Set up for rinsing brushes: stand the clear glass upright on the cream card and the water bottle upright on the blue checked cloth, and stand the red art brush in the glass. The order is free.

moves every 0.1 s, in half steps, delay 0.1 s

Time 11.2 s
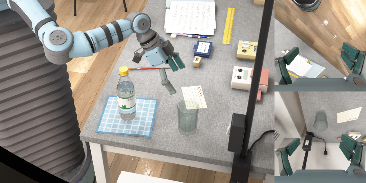C541 R524716508549587489519501598115e438667493 L455708703500600499450501587120e404663673

hold
R498500499
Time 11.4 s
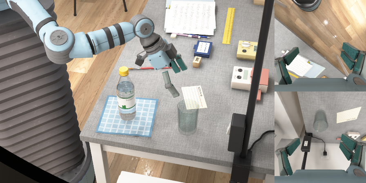C541 R525716507549587492518499598115e439667494 L455708703500600499450501587120e404663673

hold
R500502500
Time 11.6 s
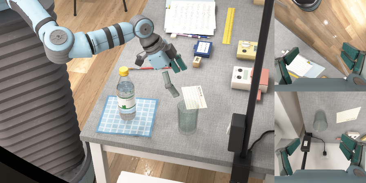C541 R525716507549587492518499598115e438667493 L455708703500600499450501587120e404663673

R500510500e500512500 L500510500e500512500
R500526500e500528500 L500526500e500528500
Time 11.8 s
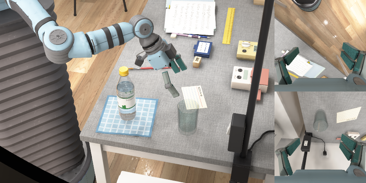C541 R525716507549587492518499598115e438667493 L455708703500600499450501587120e404663673

R500542500e500544500 L498544499e500544500
R500554500e499552502 L500552500e498550499
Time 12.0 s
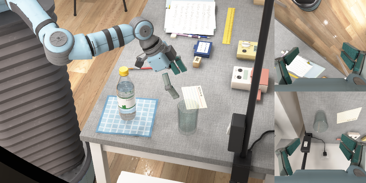C541 R525718507549587492518499598115e438669493 L455709703500600499450501587120e404666673

R500556500e499554502 L500556500e498550499
R500548500e499548502 L500548500e500546500
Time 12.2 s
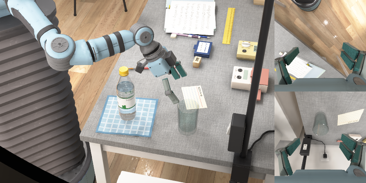C541 R525725507549587492518499598115e438675494 L455716703500600499450501587120e404671673

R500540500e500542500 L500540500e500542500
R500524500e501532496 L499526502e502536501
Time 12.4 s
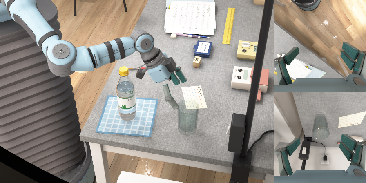C541 R525730507549587492518499598115e438680494 L455722703500600499450501587120e404676673

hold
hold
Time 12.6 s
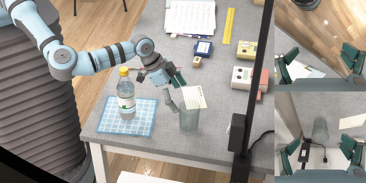C541 R525733507549587492518499598115e438684494 L455724703500600499450501587120e404680673

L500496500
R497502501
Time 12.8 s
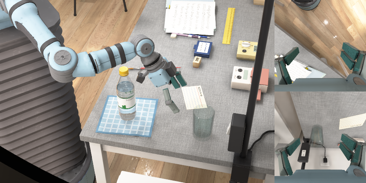C541 R525733507549587492518499598115e439684493 L455725703500600499450501587120e404681673

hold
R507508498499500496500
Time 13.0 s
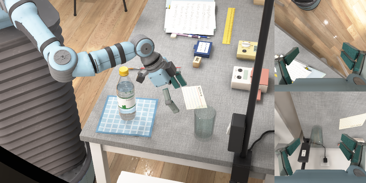C541 R525733507549587492518499598115e438684493 L455725703500600499450501587120e404680673

R531522490500500489500
R551534482498498482500
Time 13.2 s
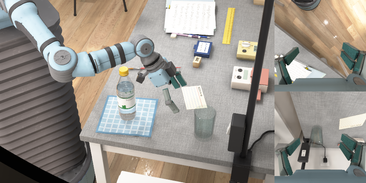C541 R526734507550586492518499598115e438684494 L455725703500600499450501587120e404680673

R563536474496500475500
R564538470494502476500
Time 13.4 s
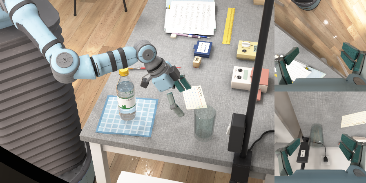C541 R531737505554584492517498599115e440689497 L455725703500600499450501587120e404680673

R558546476493502483500
R545550487
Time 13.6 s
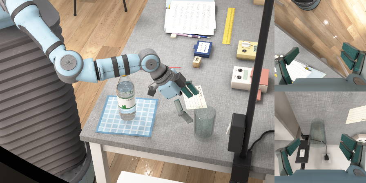C541 R536740502560580491517498598115e442693502 L455725703500600499450501587120e404680673

R536546494
R524534498497502497460
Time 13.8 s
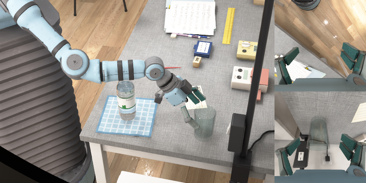C541 R543747500563577490517499598115e446695509 L455725703500600499450501587120e404681673

R511518500497502497460
R503504499499500497460
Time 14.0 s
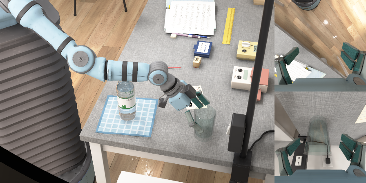C541 R545750500563577490517499598111e449695514 L455725703500600499450501587120e404681673

R501500498498500499460
R500500500500500500473
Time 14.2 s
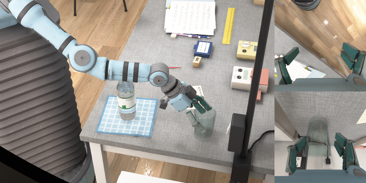C541 R546751500564576489518499598078e449695515 L455725703500600499450501587120e404680673

hold
R500494500
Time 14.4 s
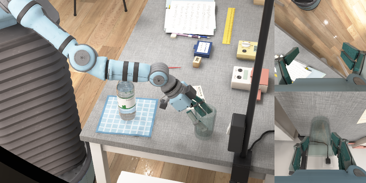C541 R546751500564576489518500598067e450695515 L455725703500600499450501587120e404680673

R500478500
R501460498
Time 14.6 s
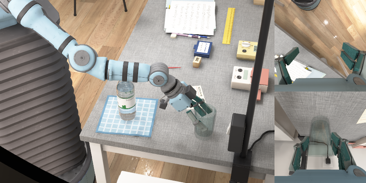C541 R546751500564576489518499598067e449695514 L455725703500600499450501587120e404680673

R500448500
R500448500
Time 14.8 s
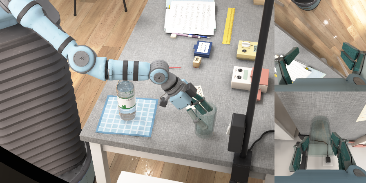C541 R546748500564576489518500598067e449695513 L455725703500600499450501587120e404680673

R500470500
hold
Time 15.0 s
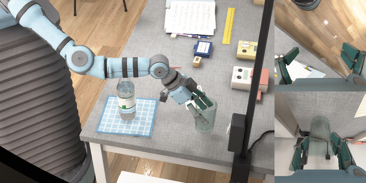C541 R546742500564576489518500598067e448693510 L455725703500600499450501587120e404680673

R500498500
hold
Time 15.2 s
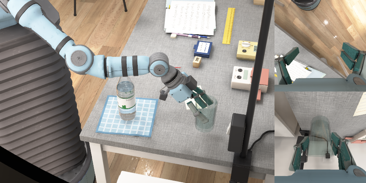C541 R546741500564576489518499598067e448693510 L455725703500600499450501587120e404680673

hold
hold
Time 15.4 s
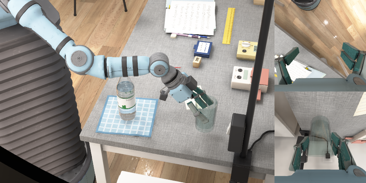C541 R546741500564576489518499598067e448693510 L455725703500600499450501587120e404680673

hold
R499496502
hold
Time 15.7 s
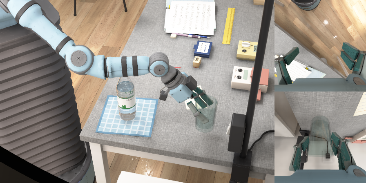C541 R546741500564576489518499598067e448693510 L455725703500600499450501587120e404680673

hold
hold
R508486524498504499500
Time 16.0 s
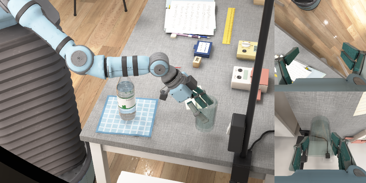C541 R546741500564576489518499598067e448693510 L455725703500600499450501587120e404680673

R520476550498508499500
R534472576500512500500
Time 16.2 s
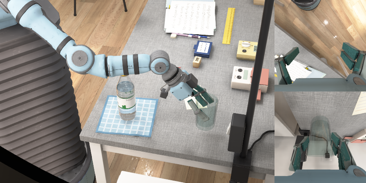C541 R547740502563576487519500598067e449693511 L455725703500600499450501587120e404680673

R540478589501512498500
R536484600501512498500
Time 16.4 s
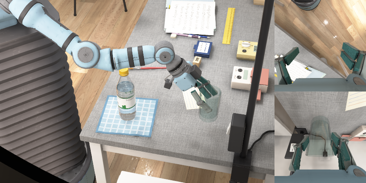C541 R551737510562577485524500597067e452693518 L455725703500600500450501587120e404680673

R526494605501510498500
R504502606501510498500
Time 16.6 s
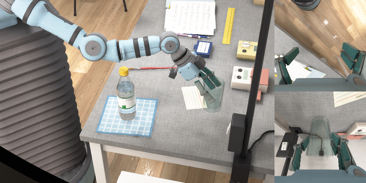C541 R555736521562576482528500596067e457693527 L455725703500600499450501587120e404680673

R482510602501508498500
R462518588501506498500
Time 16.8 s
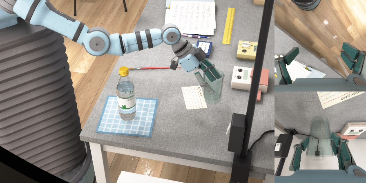C541 R555737531562576479532500595067e459693536 L455725703500600499450501587120e404680673

R449526571500504500500
R444532554502504501500
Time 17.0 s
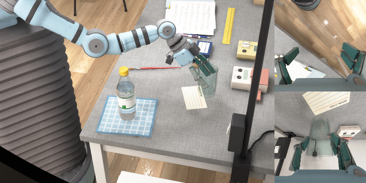C541 R551739540562575478533500594067e456698540 L455725703500600499450501587120e404680673

R448536537
R467538520
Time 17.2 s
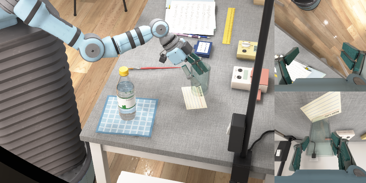C541 R545742545562576477535500594067e452704542 L455725703500600499450501587120e404680673

R484540509
R495534502
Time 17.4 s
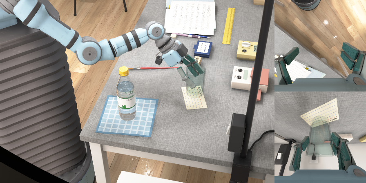C541 R542746547561576478535500594067e449707542 L455725703500600499450501587120e404680673

R497524501
R497510501
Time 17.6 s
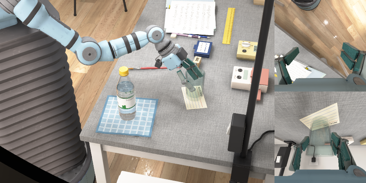C541 R542750547561576478535500594067e448708543 L455725703500600499450501587120e404680673

R497504501500500500540
R497500501500500500540
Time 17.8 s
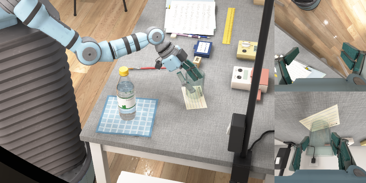C541 R542751547561576478535499594067e448708543 L455725703500600499450501587120e404680673

R498500499500500500540
R500500500500500500540
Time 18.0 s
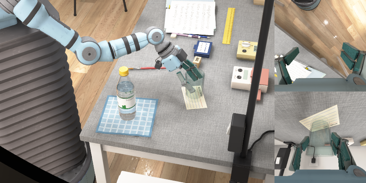C541 R542751547561576478535499594067e448708543 L455725703500600499450501587120e404680673

R500500500500500500540
R500500500500500500537
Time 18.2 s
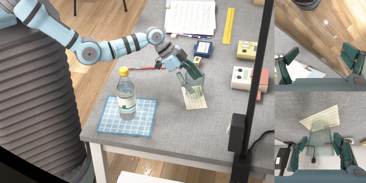C541 R542751547561576478535499594086e448708543 L455725703500600499450501587120e404680673

hold
hold
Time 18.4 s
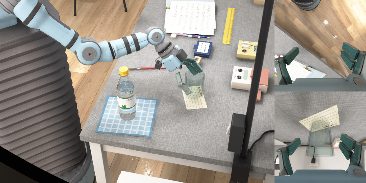C541 R542751547561576478535499594115e448708543 L455725703500600499450501587120e404680673

hold
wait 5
R474488514503496510500
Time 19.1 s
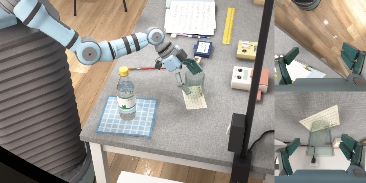C541 R542751547561576478535500594114e448708543 L455725703500600499450501587120e404680673

R448480532505492521500
R432492554507486528500
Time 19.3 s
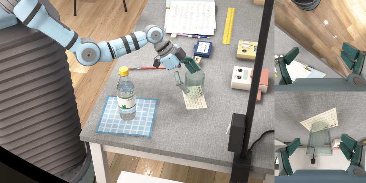C541 R539749549558579480533500594114e447708543 L455725703500600499450501587120e404680673

R432514571507484532460
R438526582507484534460
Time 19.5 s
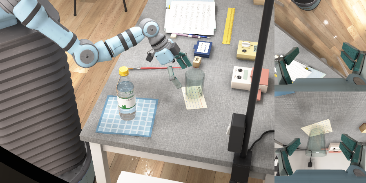C541 R531749555551584485528500596114e446710542 L455725703500600499450501587120e404680673

R448528590506484536460
R457524595507482534460
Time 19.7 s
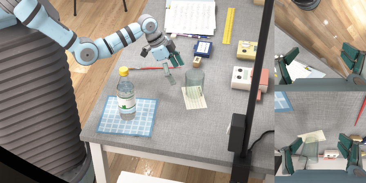C541 R525752564542590489522501598097e445710547 L455725703500600499450501587120e404680673

R461518596507480534460
R462510593507480534472
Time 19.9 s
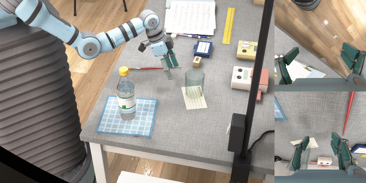C541 R521755574531595494516502599060e447709553 L455725703500600499450501587120e404680673

R461502584505480532500
R462504569505482527500
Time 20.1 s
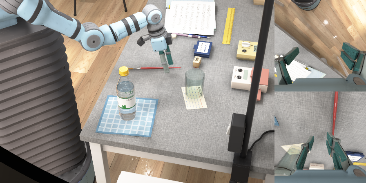C541 R517756584520598497508501600039e449705560 L455725703500600499450501587120e404680673

R469508550503486520500
R480506527504492512500
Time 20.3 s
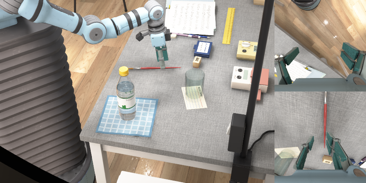C541 R513757590511599499502501600039e451701565 L455725703500600499450501587120e404680673

R493500508502496505500
hold
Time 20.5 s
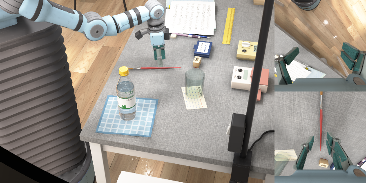C541 R512757593508600500500500600039e452699568 L455725703500600499450501587120e404680673

hold
R500522500500502500500
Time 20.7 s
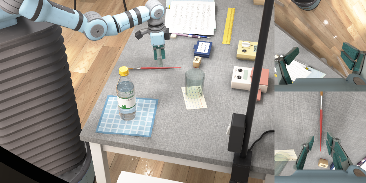C541 R512757593507600500499500600039e452699568 L455725703500600499450501587120e404680673

R499542502
R499542502
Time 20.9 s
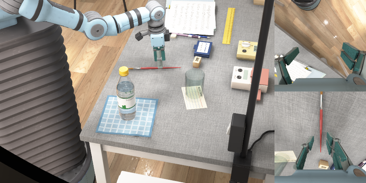C541 R512760593507600500500500600039e452699568 L455725703500600499450501587120e404680673

R499532502
R500516500
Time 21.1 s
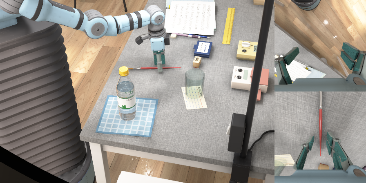C541 R512765593507600500500500600039e453698569 L455725703500600499450501587120e404680673

hold
R501508498501502498460
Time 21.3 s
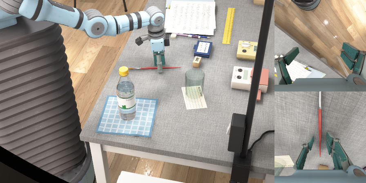C541 R512765593507600501500499600039e453697569 L454725703500600499450501587120e404680673

hold
R501508498498500499500
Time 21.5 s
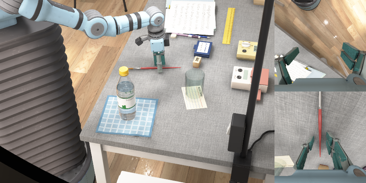C541 R512765593508600502501498600034e453698569 L455725703500600499450501587120e404680673

hold
hold
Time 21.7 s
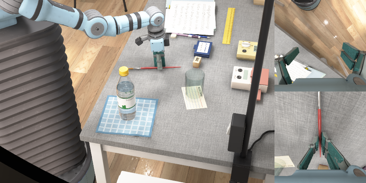C541 R512765594507600501500499600006e453698569 L454725703500600499450501587120e404680673

L501500498
R501490496
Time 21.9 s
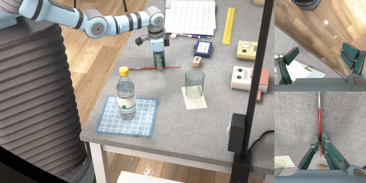C541 R512765594508600501500499600006e453698569 L455725703500600499450501587120e404680673

R501464496
R503440499
